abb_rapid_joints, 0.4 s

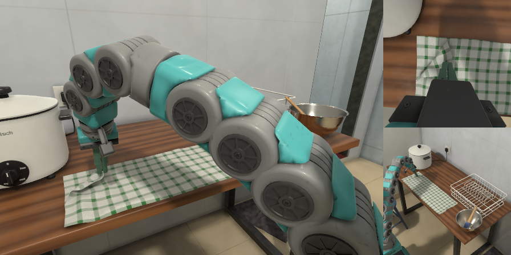R joints -28 11 -4 9 -4 30 33, 623 328 43, 39 2 -92, 1 -100 -2, 2. Torso joints 183. Camera 61 345 341, 84 -42 -34, -45 -89 -1
MoveAbsJ [-28.1,11.0,-4.1,9.0,-4.3,30.3,32.9], vmax, fine, tool0;
g_MoveTo 1.7;
Set_torso [182.6];

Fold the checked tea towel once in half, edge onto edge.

MoveAbsJ [-27.5,11.6,-5.7,7.8,-5.4,30.3,40.8], vmax, fine, tool0;
g_MoveTo 0.0;
